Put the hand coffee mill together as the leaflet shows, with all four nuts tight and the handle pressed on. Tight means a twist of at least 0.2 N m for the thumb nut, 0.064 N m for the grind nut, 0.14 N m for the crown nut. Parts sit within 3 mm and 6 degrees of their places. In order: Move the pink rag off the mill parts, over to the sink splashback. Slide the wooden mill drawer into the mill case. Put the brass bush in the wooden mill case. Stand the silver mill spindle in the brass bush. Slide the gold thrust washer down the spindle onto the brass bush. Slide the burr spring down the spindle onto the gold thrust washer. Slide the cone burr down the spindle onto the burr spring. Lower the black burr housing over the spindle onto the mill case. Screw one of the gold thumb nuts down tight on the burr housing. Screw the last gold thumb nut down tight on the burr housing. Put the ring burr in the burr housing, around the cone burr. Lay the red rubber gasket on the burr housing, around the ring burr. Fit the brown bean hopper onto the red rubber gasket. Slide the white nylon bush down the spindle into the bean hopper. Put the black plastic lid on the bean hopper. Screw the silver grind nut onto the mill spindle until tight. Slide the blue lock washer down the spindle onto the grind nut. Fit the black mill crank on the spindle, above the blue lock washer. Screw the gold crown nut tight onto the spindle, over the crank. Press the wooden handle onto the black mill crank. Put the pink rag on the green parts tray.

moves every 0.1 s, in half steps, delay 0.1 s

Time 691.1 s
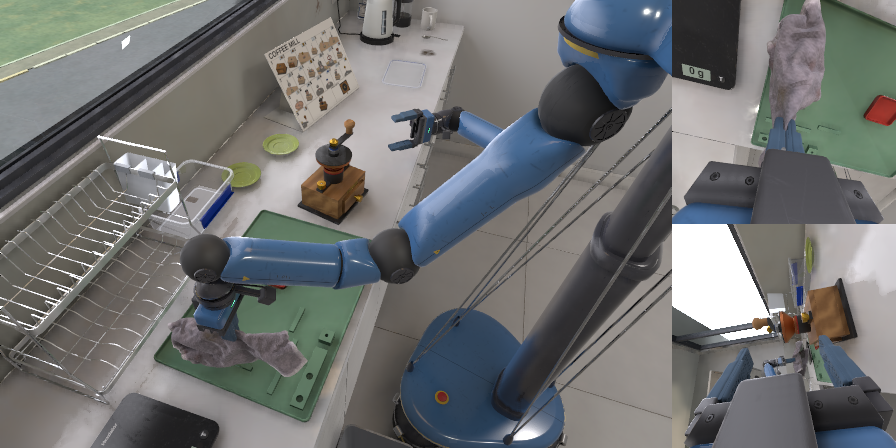C545 R544683525407500462500600500094e639666481 L449685353499600500525500597004e526643369

hold
hold
hold
hold
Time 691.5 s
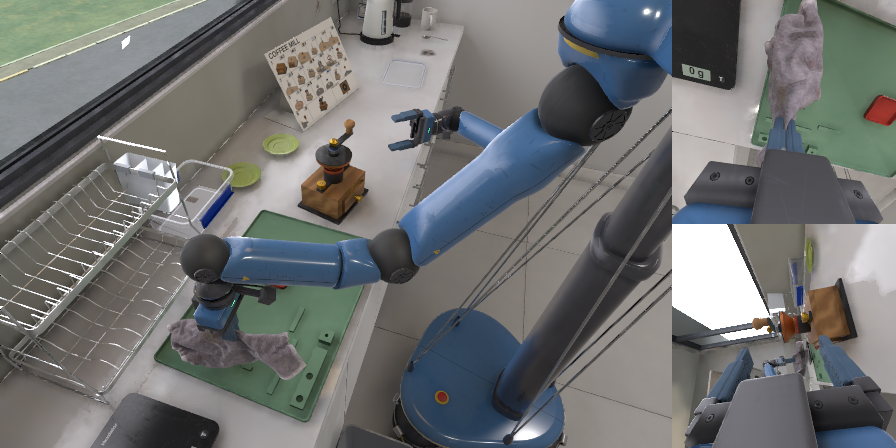C545 R544683525407500462500600500094e639666481 L449685353499600500525500597004e526643369

hold
hold
hold
hold
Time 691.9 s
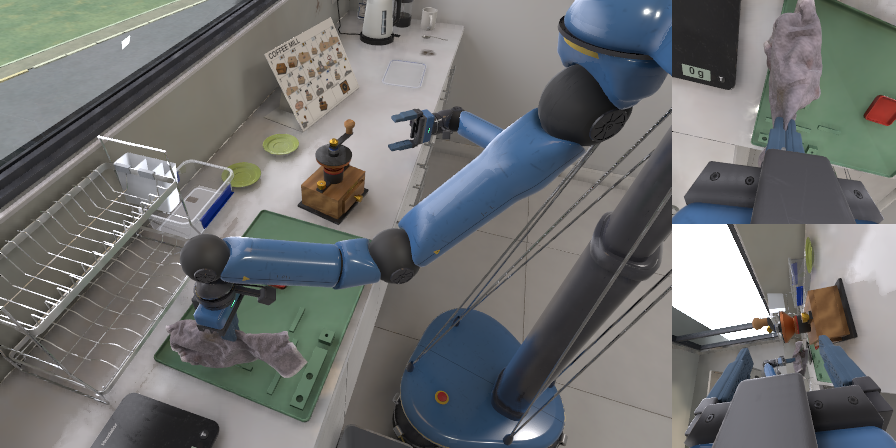C545 R544683525407500462500600500094e639666481 L449685353499600500525500597004e526643369

hold
hold
hold
hold
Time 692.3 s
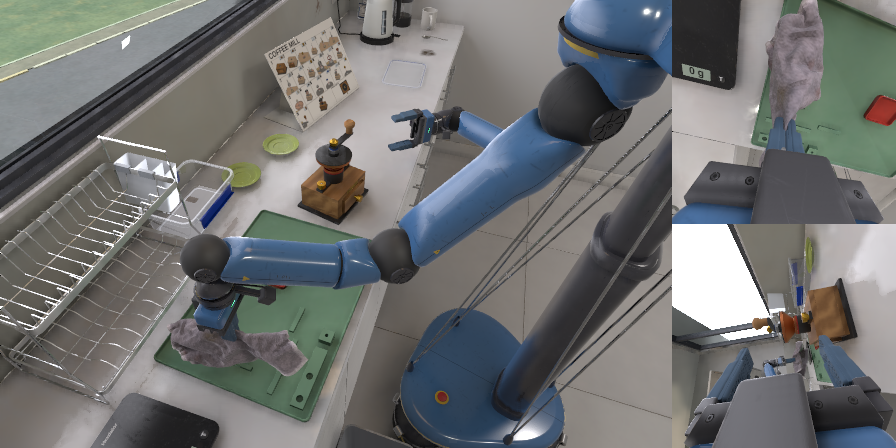C545 R544683525407500462500600500094e639666481 L449685353499600500525500597004e526643369

hold
hold
hold
hold
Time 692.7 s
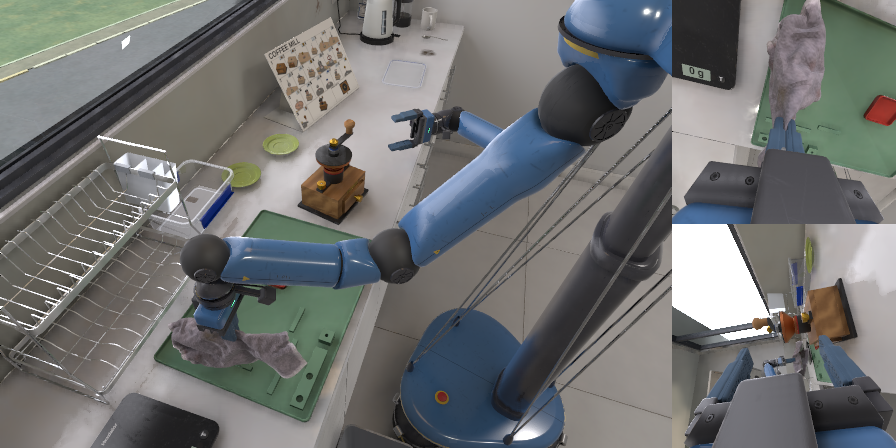C545 R544683525407500462500600500094e639666481 L449685353499600500525500597004e526643369

hold
hold
hold
hold
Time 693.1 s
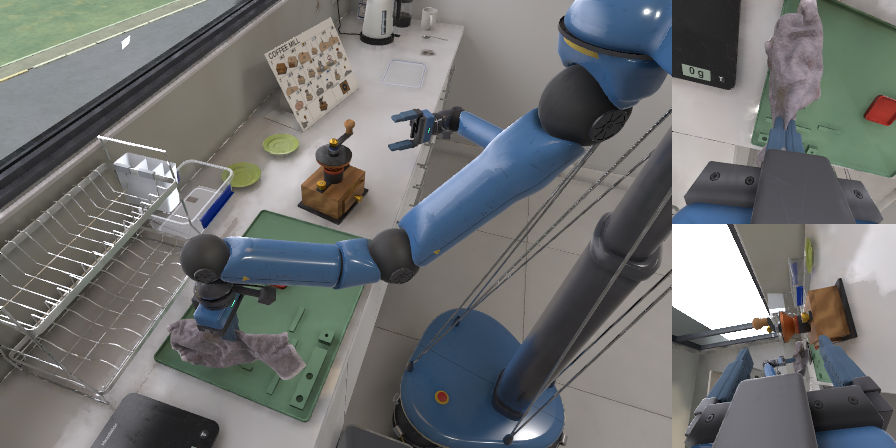C545 R544683525407500462500600500094e639666481 L449685353499600500525500597004e526643369

hold
hold
hold
hold
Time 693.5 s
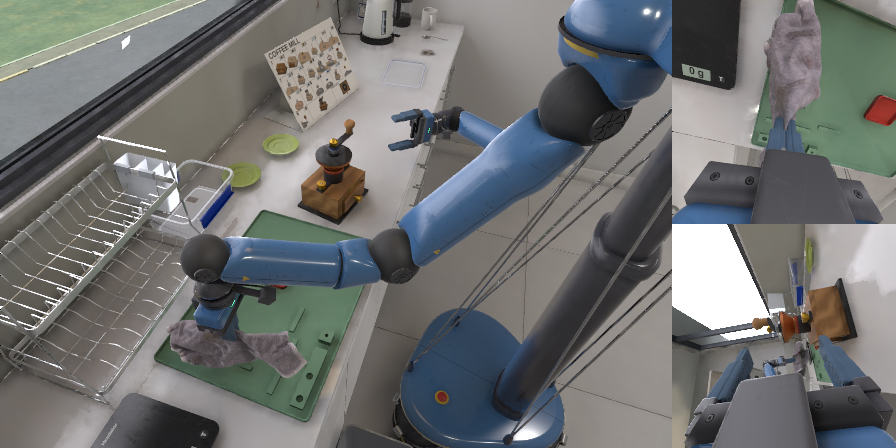C545 R544683525407500462500600500094e639666481 L449685353499600500525500597004e526643369

hold
hold
hold
hold
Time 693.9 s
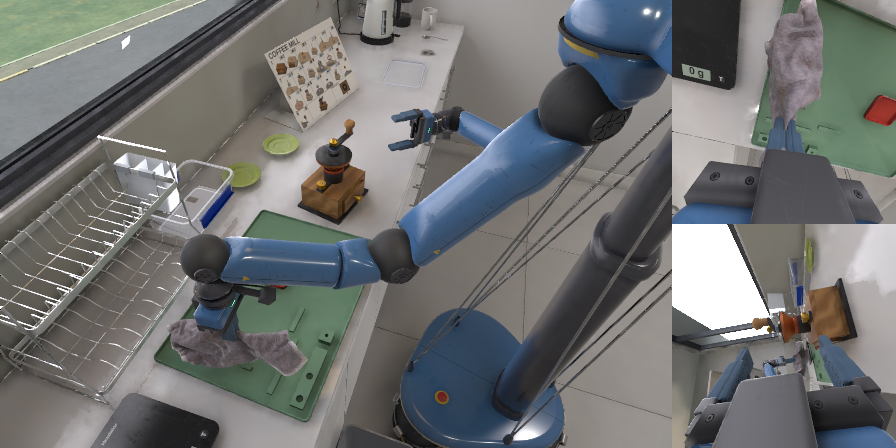C545 R544683525407500462500600500094e639666481 L449685353499600500525500597004e526643369

hold
hold
hold
hold
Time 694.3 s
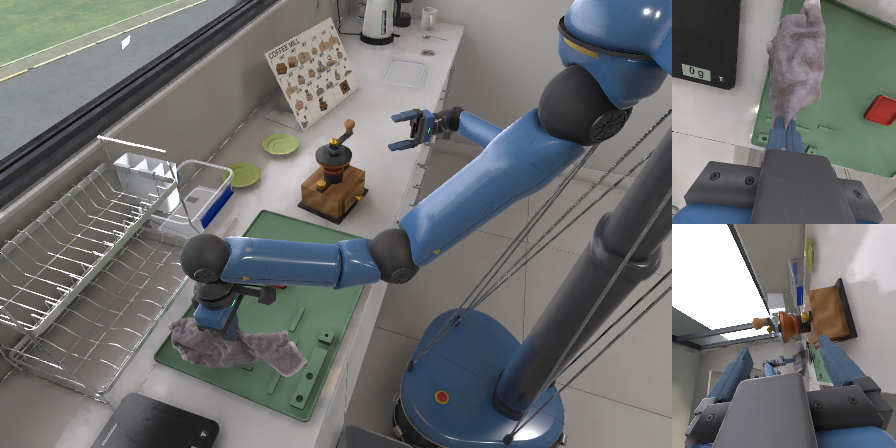C545 R544683525407500462500600500094e639666481 L449685353499600500525500597004e526643369

hold
hold
hold
hold
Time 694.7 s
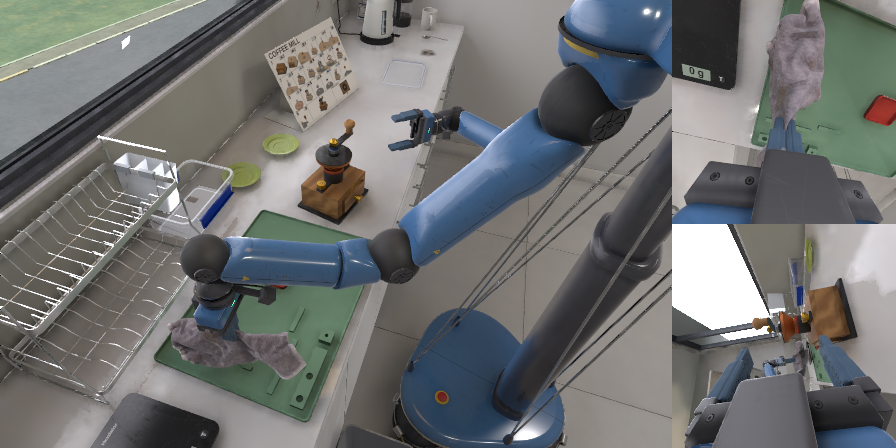C545 R544683525407500462500600500094e639666481 L449685353499600500525500597004e526643369

hold
hold
hold
hold
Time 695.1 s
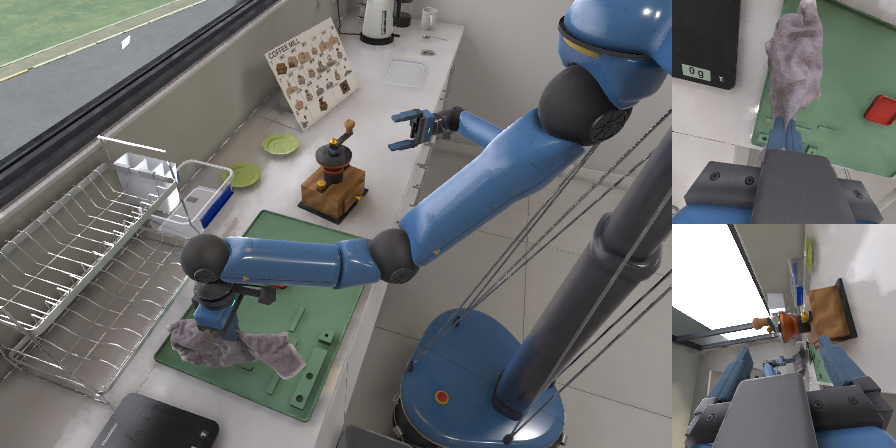C545 R544683525407500462500600500094e639666481 L449685353499600500525500597004e526643369

hold
hold
hold
hold
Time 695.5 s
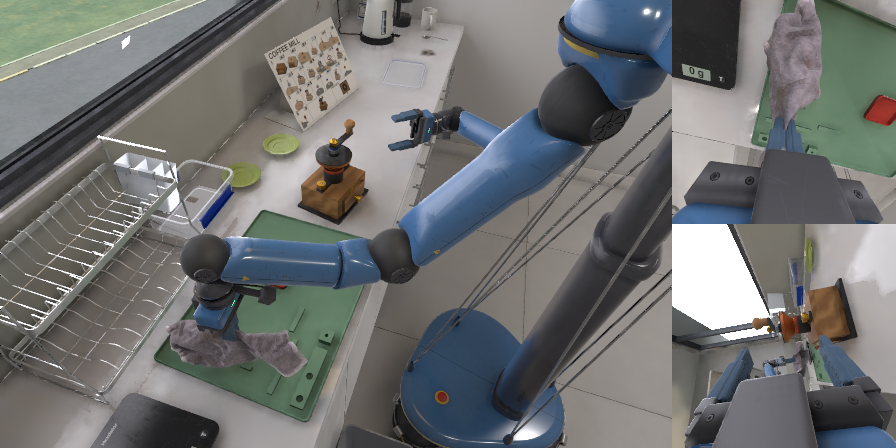C545 R544683525407500462500600500094e639666481 L449685353499600500525500597004e526643369

hold
hold
hold
hold
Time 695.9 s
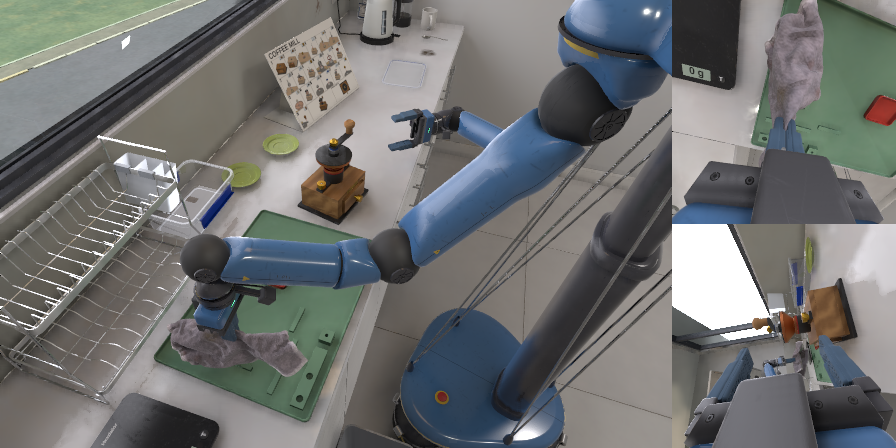C545 R544683525407500462500600500094e639666481 L449685353499600500525500597004e526643369

hold
hold
hold
hold
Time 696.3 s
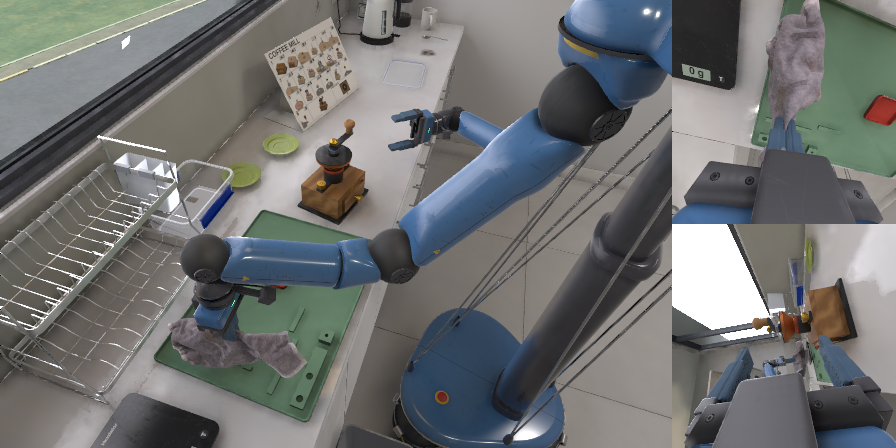C545 R544683525407500462500600500094e639666481 L449685353499600500525500597004e526643369

hold
hold
hold
hold
hold
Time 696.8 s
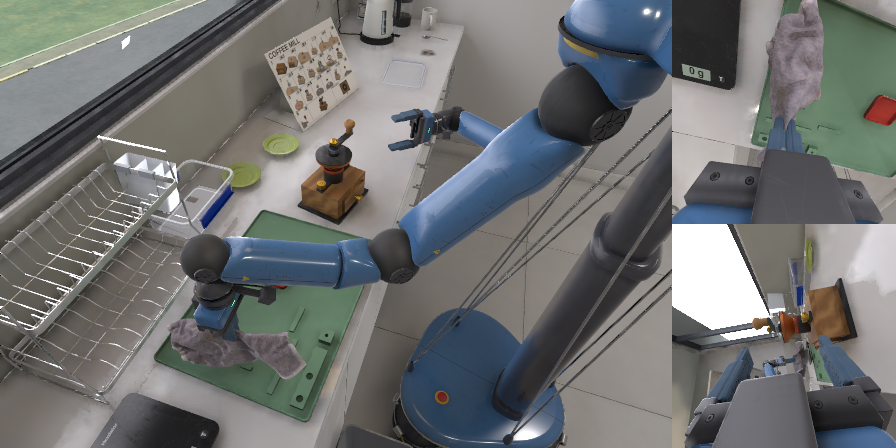C545 R544683525407500462500600500094e639666481 L449685353499600500525500597004e526643369

hold
L500502500
L500512500
L500524500
L500538500
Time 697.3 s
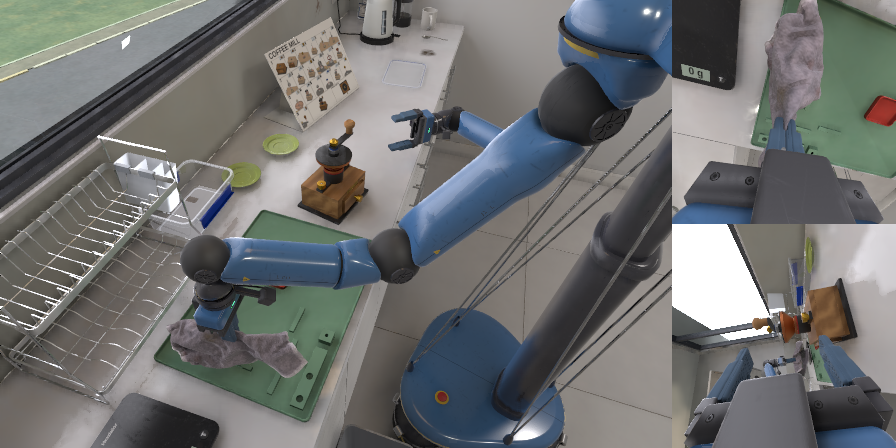C545 R544683525407500462500600500094e639666481 L449686353499600500525500597004e526643369

L500548500
L500552500
L498552500
L498544498
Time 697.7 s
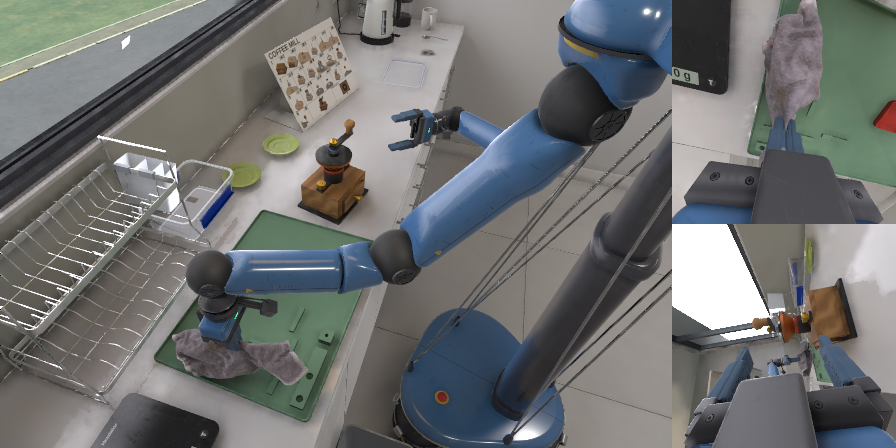C545 R544683525407500462500600500094e639666481 L449696353500600500525500597004e527644369

L500534498
L500528500
L500528500
L500526502
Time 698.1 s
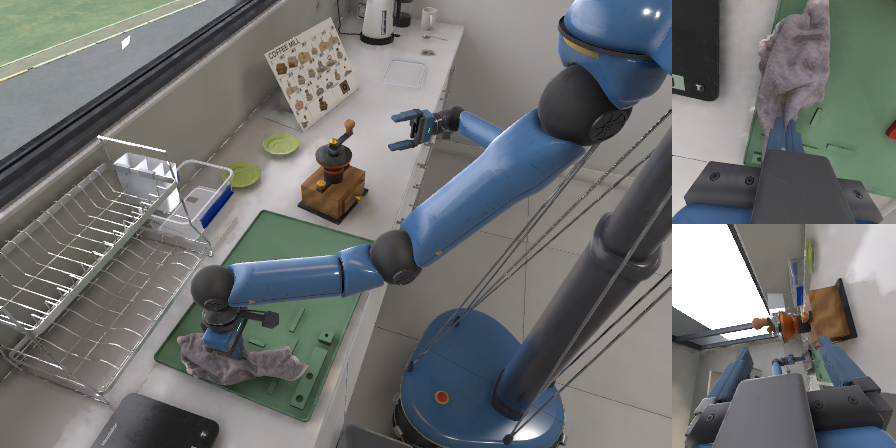C545 R544683525407500462500600500094e639666481 L449705353500600500525500597004e527644369

L500528502
L500528500
L500526500
L500522500
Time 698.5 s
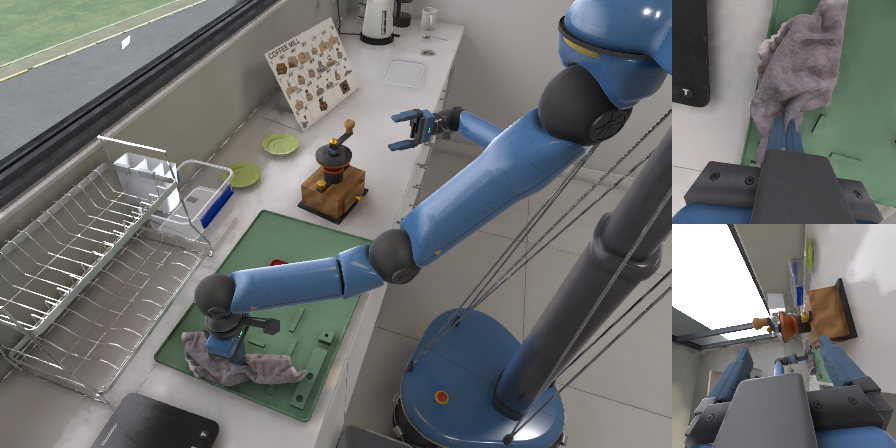C545 R544683525407500462500600500094e639666481 L449711353500600500525500597004e527643369

L502516500
hold
L502502500
L500500500
